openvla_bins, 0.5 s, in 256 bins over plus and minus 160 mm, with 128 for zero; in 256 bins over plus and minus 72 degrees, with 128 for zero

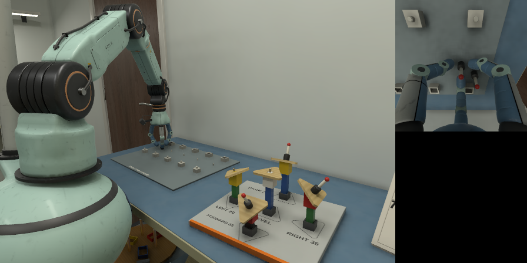R -162 54 1162, 4 97 23, -22 -21 95, 29, tips 0 -22 147, 20 11 147, -20 11 147. Base. Camera 348, -4 -97 -23

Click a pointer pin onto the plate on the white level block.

128 128 128 128 128 128 2 128 133 128 123 124 128 134 125 128 128 128 128
